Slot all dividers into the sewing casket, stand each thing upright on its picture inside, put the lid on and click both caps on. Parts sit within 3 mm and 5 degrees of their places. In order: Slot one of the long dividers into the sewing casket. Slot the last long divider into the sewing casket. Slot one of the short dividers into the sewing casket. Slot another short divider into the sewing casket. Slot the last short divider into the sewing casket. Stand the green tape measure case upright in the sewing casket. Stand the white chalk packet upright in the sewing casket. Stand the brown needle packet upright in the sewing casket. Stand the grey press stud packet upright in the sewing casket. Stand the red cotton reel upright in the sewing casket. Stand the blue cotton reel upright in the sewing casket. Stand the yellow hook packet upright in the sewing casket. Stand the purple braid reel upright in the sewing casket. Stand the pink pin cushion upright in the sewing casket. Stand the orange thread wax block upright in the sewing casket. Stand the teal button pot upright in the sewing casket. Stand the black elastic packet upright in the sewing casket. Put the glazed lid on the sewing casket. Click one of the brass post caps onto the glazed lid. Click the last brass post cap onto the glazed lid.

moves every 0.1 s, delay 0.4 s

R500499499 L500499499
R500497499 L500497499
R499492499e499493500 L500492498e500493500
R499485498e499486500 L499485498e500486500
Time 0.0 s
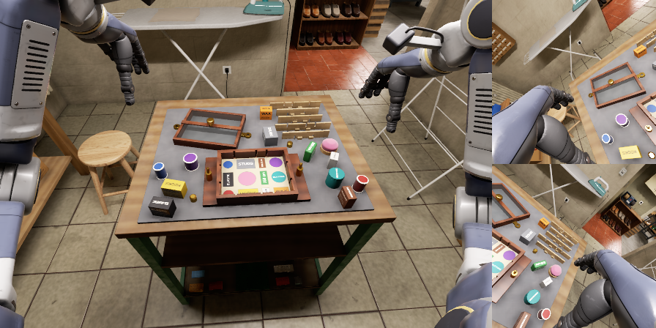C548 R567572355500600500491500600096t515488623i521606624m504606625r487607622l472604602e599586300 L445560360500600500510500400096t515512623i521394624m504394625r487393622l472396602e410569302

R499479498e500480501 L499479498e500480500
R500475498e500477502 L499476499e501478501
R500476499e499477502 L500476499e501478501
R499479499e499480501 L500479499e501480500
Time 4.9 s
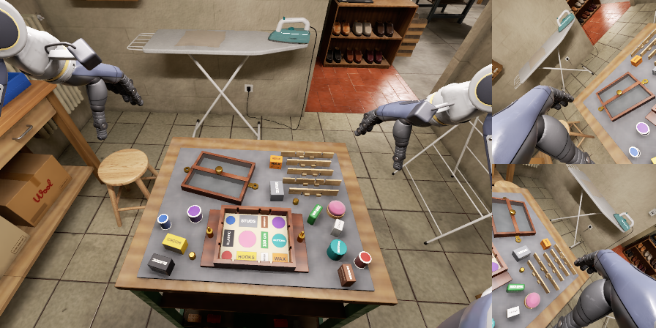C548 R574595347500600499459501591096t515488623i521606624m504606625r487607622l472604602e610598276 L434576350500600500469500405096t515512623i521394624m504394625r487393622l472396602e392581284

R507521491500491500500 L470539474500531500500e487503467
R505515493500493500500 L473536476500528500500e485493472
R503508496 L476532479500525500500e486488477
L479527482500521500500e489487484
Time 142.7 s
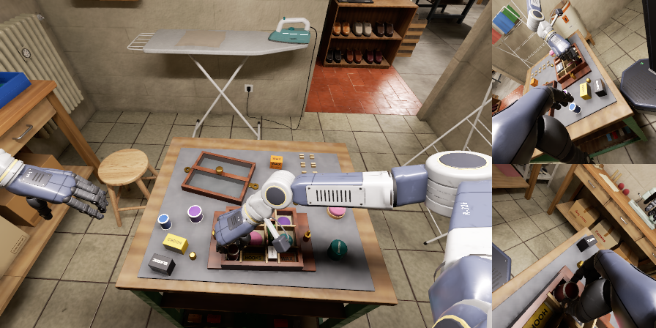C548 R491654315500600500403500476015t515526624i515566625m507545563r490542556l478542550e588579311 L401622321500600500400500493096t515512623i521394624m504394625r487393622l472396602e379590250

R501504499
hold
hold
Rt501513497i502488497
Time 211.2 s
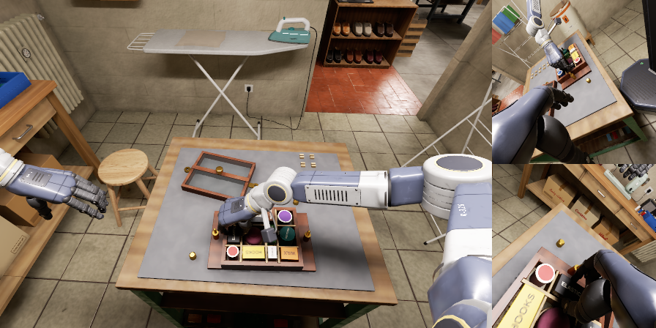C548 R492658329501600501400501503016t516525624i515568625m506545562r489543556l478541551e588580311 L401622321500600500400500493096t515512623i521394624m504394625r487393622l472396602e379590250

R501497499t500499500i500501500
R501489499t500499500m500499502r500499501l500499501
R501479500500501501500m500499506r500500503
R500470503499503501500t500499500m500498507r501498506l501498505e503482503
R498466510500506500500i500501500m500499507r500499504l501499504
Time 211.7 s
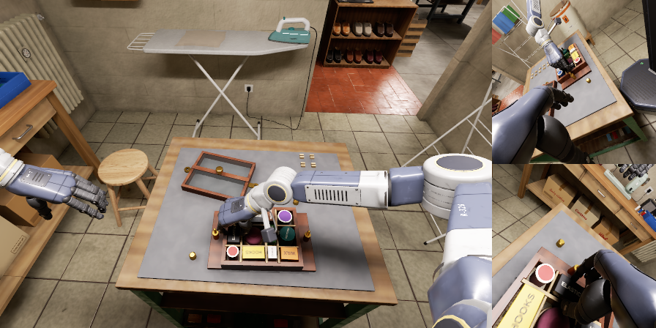C548 R492658329501600501400501503020t515523624i516571625m506545562r489543556l478541551e588580311 L401621321500600500400500493096t515512623i521394624m504394625r487393622l472396602e379590250

R493474527500512501500m500500506r500497504l501498504
R489485545500518501500t500497500i500503500m500500502r500499503l501499503e484492510
R487493555500521501500i500502500m500500502r500499503e478495512
R487498557500522502500m500501502e474499512
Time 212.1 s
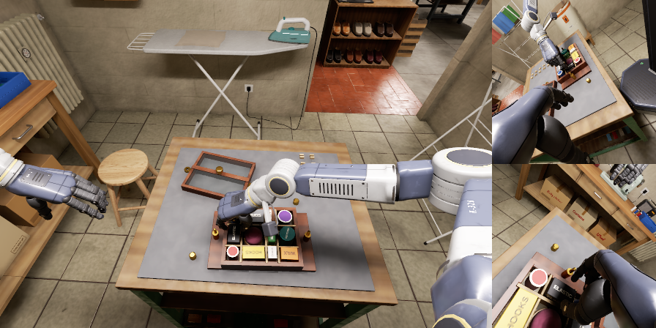C548 R491649330500600501400500506020t515522624i515571625m506543568r490542559l478540553e589575311 L401621321500600500400500493096t515512623i521394624m504394625r487393622l472396602e379590250

R487500557501522502500r500500502l500500501e470501512
R487500557501521502500e466500512
R487500555501520502500r500501501l500501501e463500511
R488501552502520501500
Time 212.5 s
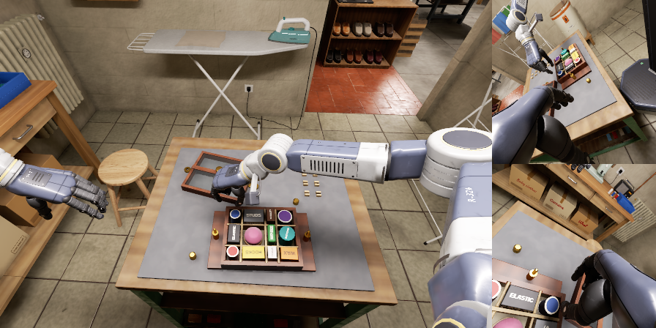C548 R487642348499600500405499530024t515520624i515574625m506543572r490540564l479538558e583570315 L401621321500600500400500493096t515512623i521394624m504394625r487393622l472396602e379590250

R490507542502516501500
R493515530502512501500
R497520517
R500519506501502500500
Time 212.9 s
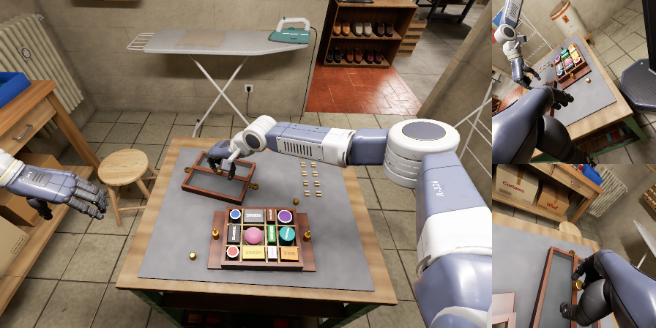C548 R480642373497600501419497559025t515519624i515575625m506544574r490540566l479538559e569570320 L401622321500600500400500493096t515512623i521394624m504394625r487393622l472396602e379590250

R502512501
hold
hold
hold
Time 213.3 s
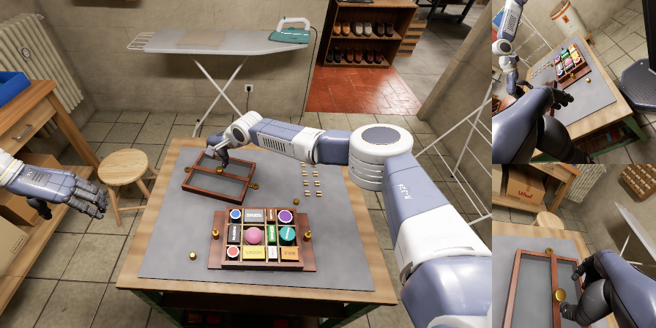C548 R476647388496600503431495572025t515519624i515575625m506544574r490540566l479539559e556575321 L401621321500600500400500493096t515512623i521394624m504394625r487393622l472396602e380590250

hold
hold
R501499498t500497501i500505501m500500504
Rt500487502i502514502m499504521
Rt500477501i503523501m498526543
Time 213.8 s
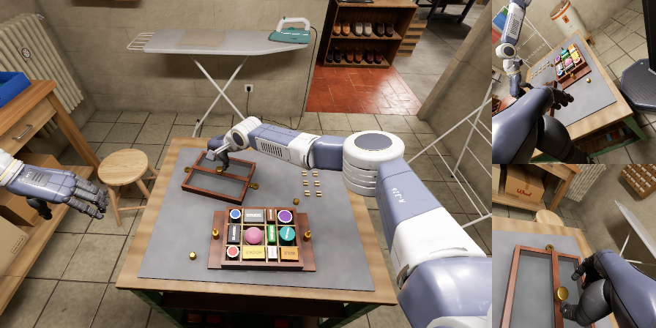C548 R477651388496600503432495573025t515519624i515575625m506544574r490540566l479539559e555577321 L401621321500600500400500493096t515512623i521394624m504394625r487393622l472396602e380590250

Rt500474498i507524498m499551545
Rt500481497i507516497m501552528
Ri505508498m502538508
Rm502518499
hold
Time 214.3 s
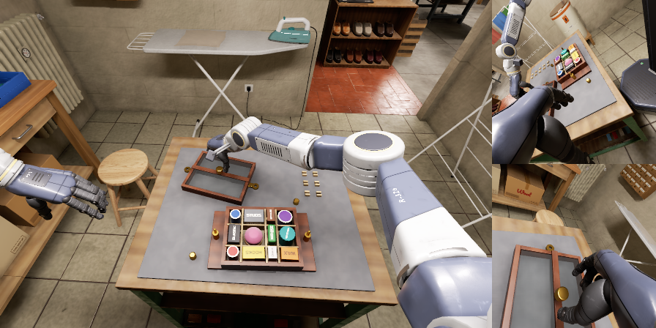C548 R476651388496600503432495573048t515506626i517590627m505548598r490540566l479539559e555577321 L401621321500600500400500493096t515512623i521394624m504394625r487393622l472396602e380590250

Rt500504501i500495501m500497499
R501501499t500512502i500488501m500488500
R501503499501500500500t500516501i500489500m500487500
R501504498t500513500i500493499m500487500
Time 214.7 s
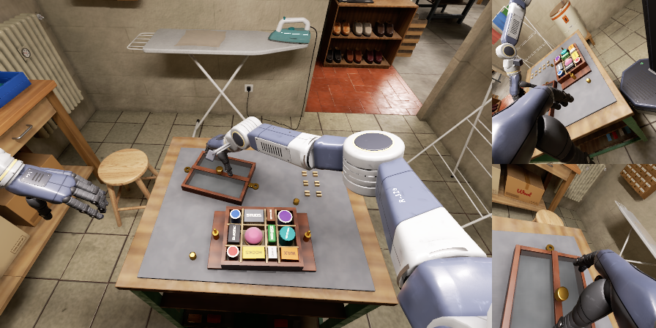C548 R476651388496600503432495573096t515488623i524605625m506603626r490540566l479539559e555577321 L401621321500600500400500493096t515512623i521394624m504394625r487393622l472396602e380590250

R501504498t500510499i500492499m500488500
R501503498t500513500i500489500m500488500
R501503498t500514500i500489500m500488500
R501506499t500505500i500489500m500495500
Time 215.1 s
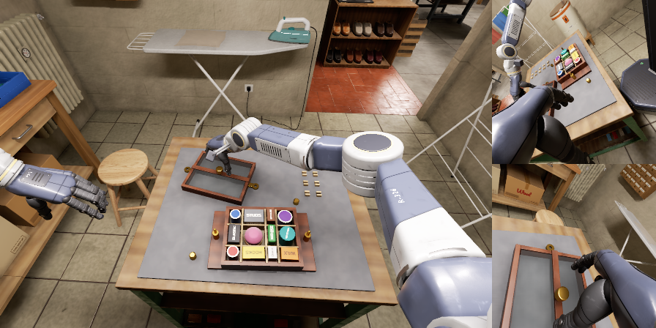C548 R476651388496600504432495573081t515499625i523593626m506595625r490540566l479539559e555577321 L401621321500600500400500493096t515512623i521394624m504394625r487393622l472396602e380590250

R501508499t500503500i500495500m500495500
R501510499t500502500i500495500m500497500
R501512499e492505498
R501507498e495501499
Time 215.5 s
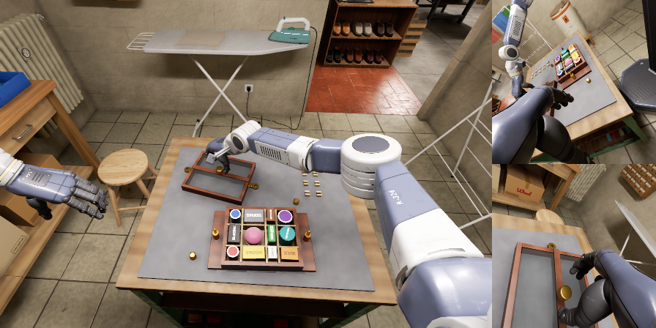C548 R476654388496600504432495573049t515516624i523581626m506578625r490540566l479539559e554579320 L401621321500600500400500493096t515512623i521394624m504394625r487393622l472396602e380590250

Rt500509499i500495499m500495499r500500498l500500499e497501500
R502499499t500503500i500498500m500499500r500499500l500500501
Rt500508499i500495499m500496499r500500498l500500499
Rt500504501i500494501m500495501r500500501l500500501
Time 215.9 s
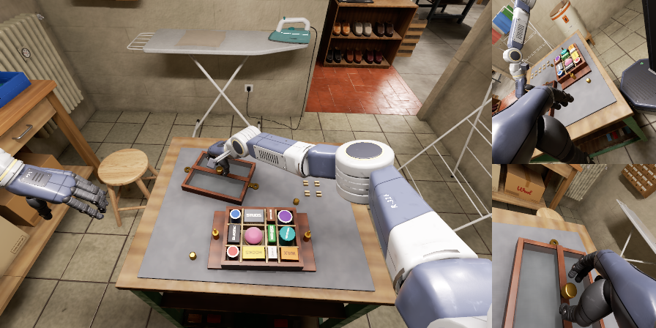C548 R476659388496600504432495573042t515518624i523575626m506575625r490540566l479539559e552581320 L401621321500600500400500493096t515512623i521394624m504394625r487393622l472396602e380590250

R501499498t500510500i500490500m500489500
Rt500501500i500499500m500500501
Rt501511497i500495498m500496498r500500499l501500499
Rt501518494i499492497m499494497r500500497l501500497
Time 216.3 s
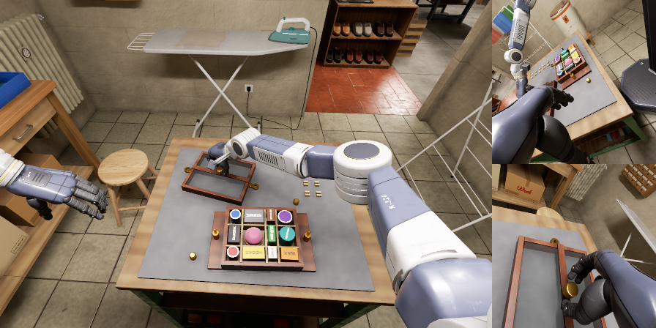C548 R476659388496600504432494573034t515523624i523571625m506572625r490540565l478539559e552581320 L401622321500600500400500493096t515512623i521394624m504394625r487393622l472396602e380590250

Rt502521493i499490497m499490496
Ri498489497r500500497l501500497
Rt502519494r500500497
Rl501500498
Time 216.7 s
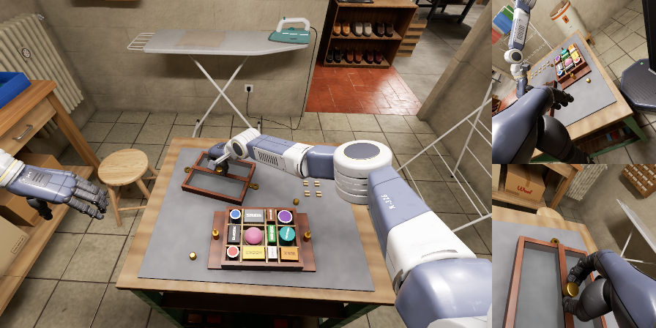C548 R476659388496600504432495573022t515529624i524565625m506567625r490540566l478539560e552581320 L401622321500600500400500493096t515512623i521394624m504394625r487393622l472396602e380590250

Rr500500497l500500498
R501497499
R501490499r500501497l500500498
R501480498
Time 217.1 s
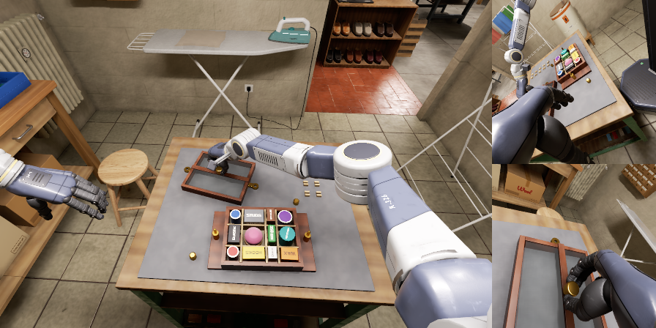C548 R476659388496600504432495573018t515531624i523564625m505564624r490540561l479539555e552581320 L401622321500600500400500493096t515512623i521394624m504394625r487393622l472396602e380590250

R501469498
R502461496i499488497r500501498l500501499
R507457488500498500500e521473503
R514461477500496499500e529471501
R523476462500495500500i498489496r499501499l500501499e541476495
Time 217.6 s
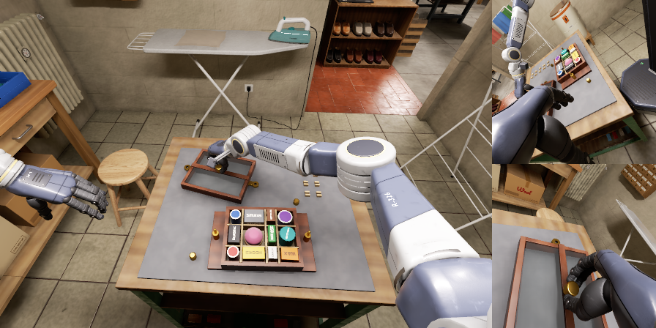C548 R476654388496600504432495573018t515532624i523565625m505564624r490541558l479539553e555577320 L401622321500600500400500493096t515512623i521394624m504394625r487393622l472396602e380590249

R530492451500493500500e546485490
R532499447499492500500e546489486
R531499446499493500500e543490484
R531499446499493500500e541494481
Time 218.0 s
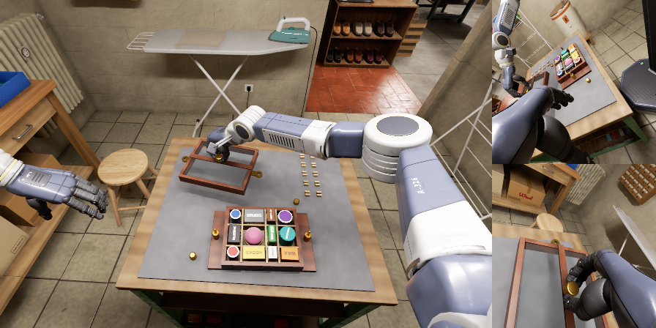C548 R479638383497600504429495571017t515532624i524564625m505564624r490541556l479540552e563567321 L401622321500600500400500493096t515512623i521394624m504394625r487393622l472396602e380590249

R531498447499493500500e540494477
R530500448499493500500e536494476
R528500451500493500500e530495476
R524501458500494500500e526498477
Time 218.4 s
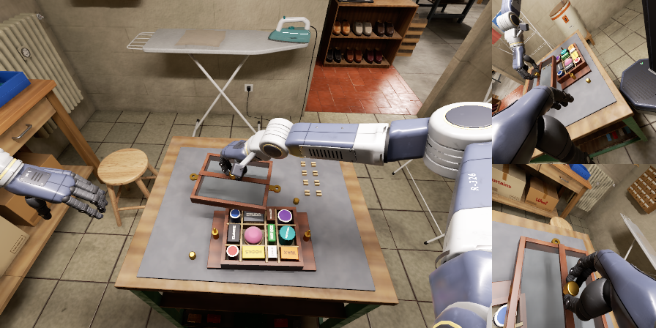C548 R492636361496600504423495563017t515532624i524564625m505564624r490542556l478541551e584560315 L401621321500600500400500493096t515512623i521394624m504394625r487393622l472396602e379589250

R519503466499496500500e520499481
R512508478
R505513488
R502509495
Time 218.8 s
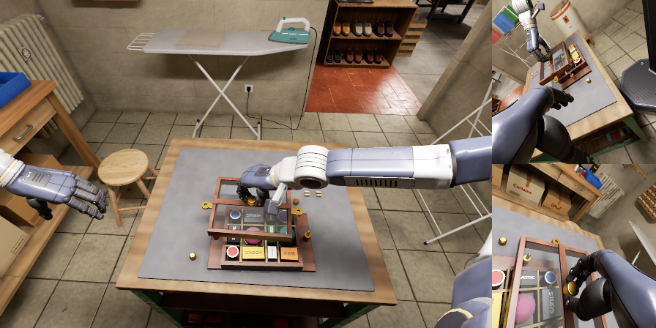C548 R506637339496600504416494555017t515532624i524564625m505564624r490542556l478541551e601558305 L401622321500600500400500493096t515512623i521394624m504394625r487393622l472396602e379590250

hold
hold
R500499498500499500500
hold
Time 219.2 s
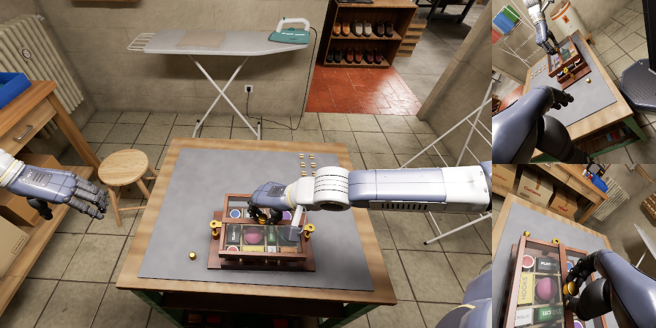C548 R511641329496600503415495552017t515532624i524564625m505564624r490542556l478541551e607562298 L401622321500600500400500493096t515512623i521394624m504394625r487393622l472396602e379590250

hold
hold
hold
Ri497488496m501493498r500501500l500501500
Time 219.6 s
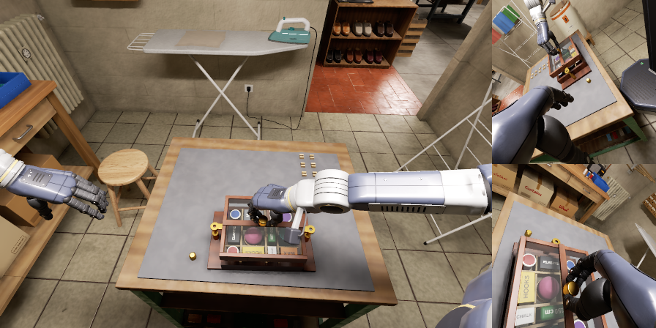C548 R512641329496600503414495551017t515532624i524564625m505564624r490542556l478541551e607562298 L401622321500600500400500493096t515512623i521394624m504394625r487393622l472396602e379590250

R500499499
hold
hold
hold
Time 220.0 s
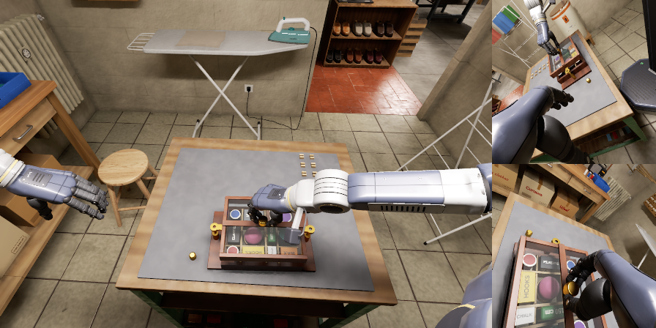C548 R512641329496600503414495551017t515532624i524564625m505564624r490542556l478541551e607562298 L401622321500600500400500493096t515512623i521394624m504394625r487393622l472396602e379590250

R501500499
R501502499
R500503499
R500504498
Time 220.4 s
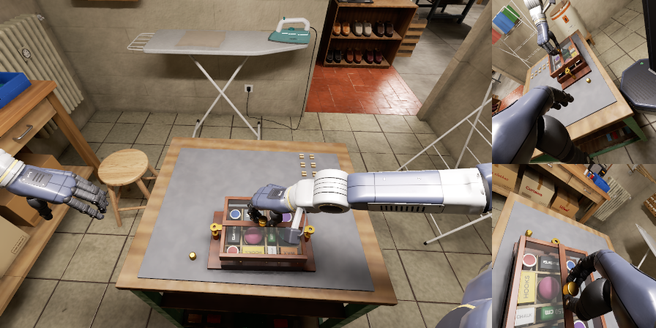C548 R511642329496600503414495551018t515532624i523564625m506564624r490543556l478542551e607562298 L401622321500600500400500493096t515512623i521394624m504394625r487393622l472396602e379590250

R500504498
R501503499
R501503499
R501504499
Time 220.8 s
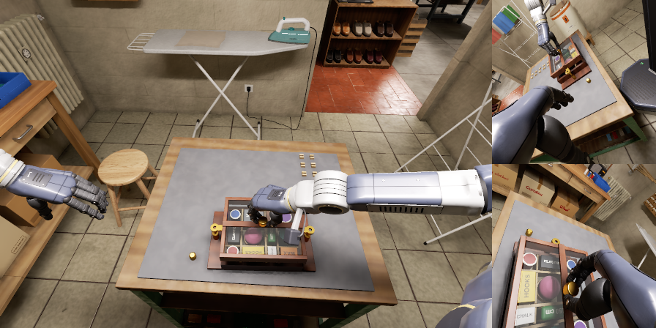C548 R511643329496600503414495551018t515531624i523564625m506564624r490543556l478542551e607563298 L401622321500600500400500493096t515512623i521394624m504394625r487393622l472396602e379590250

R501504499
R501504499
R500503499
R500503499
